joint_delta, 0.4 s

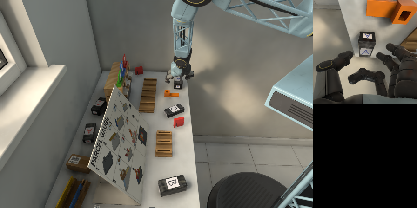R joints -36 71 -33 105 -6 -4 -12, 759 -9 81, 38 -38 -84, 70 71 0, 68, tips 0 -47 176, 30 67 178, 0 44 178, -30 -25 119. Torso joints 731. Base. Camera 17 814 840, 57 -48 -67, -65 -76 0

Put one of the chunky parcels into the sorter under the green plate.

R508509507488501505502500t500500500i500504501m500499500r500500501 B500500500
